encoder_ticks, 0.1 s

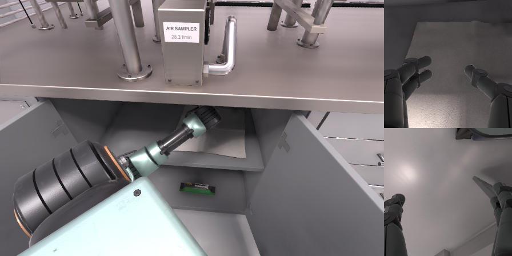R joints -13 0 127 0 -113 -90, 328 -237 348, 0 0 -100, 0 100 0, 126, tips 0 -75 146, 12 74 147, -12 74 147. L joints 7 33 108 -4 -85 136, 545 509 477, 47 57 -68, 69 -71 -11, 48, tips 0 34 145, 12 -32 146, -12 -32 147. Torso joints 255. Head 50 44. Camera 105 63 1021, 46 55 -70, 76 -64 0
1897,2048,3488,2048,758,1024,126,0,-75,146,12,74,147,-12,74,147,2130,2426,3272,1999,1083,3591,48,0,34,145,12,-32,146,-12,-32,147,255,2615,2549

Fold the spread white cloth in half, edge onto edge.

1897,2048,3488,2047,759,1024,126,0,-75,146,12,74,147,-12,74,147,2045,2460,3357,1981,1022,3686,48,0,33,145,12,-32,146,-12,-31,147,255,2615,2550
